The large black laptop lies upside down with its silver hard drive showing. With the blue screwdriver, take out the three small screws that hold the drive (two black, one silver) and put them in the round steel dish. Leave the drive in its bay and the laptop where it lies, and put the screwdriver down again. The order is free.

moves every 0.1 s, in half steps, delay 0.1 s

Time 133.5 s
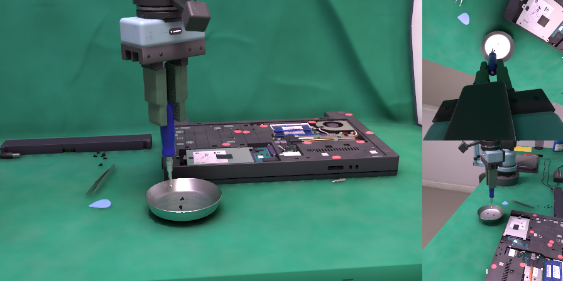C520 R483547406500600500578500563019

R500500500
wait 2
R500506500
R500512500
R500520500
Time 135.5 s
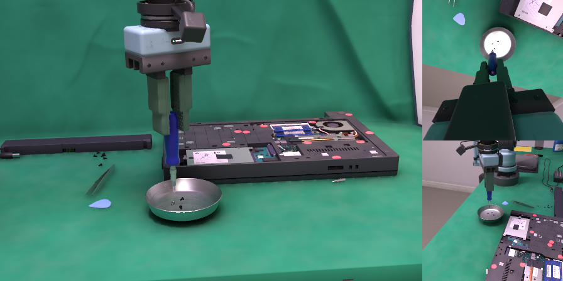C520 R486547403499600500587500550019

R574488437499562498500
R580502432500570500500
R581510430500574500500
R580516431499574498500
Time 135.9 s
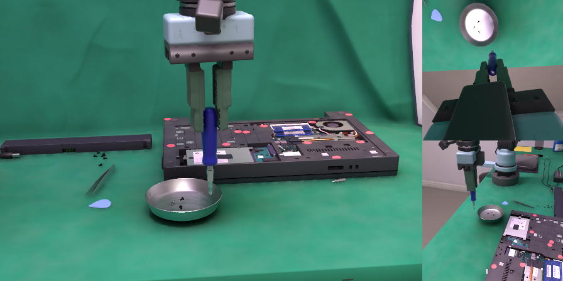C520 R501545391499600501600501508019

R568524440497566499500
R556532451500554500500
R538536467500538500500
R524538479499524498500
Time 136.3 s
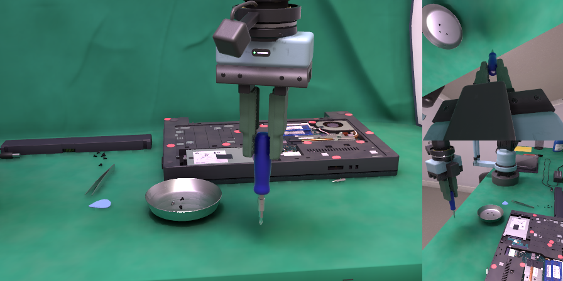C520 R514550379500600501594501465019

R513530490499512498500
R507520495500506500500
hold
hold
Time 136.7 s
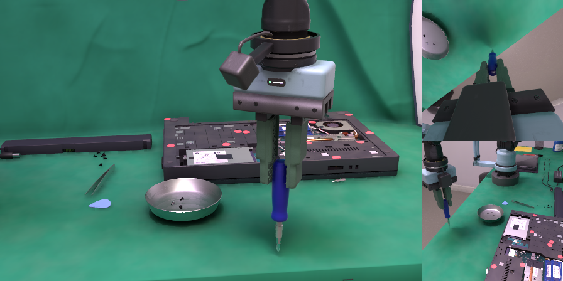C520 R516556377500600500590500457019

R500500500
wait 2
R500506500500500500508
R501510502
R504508509
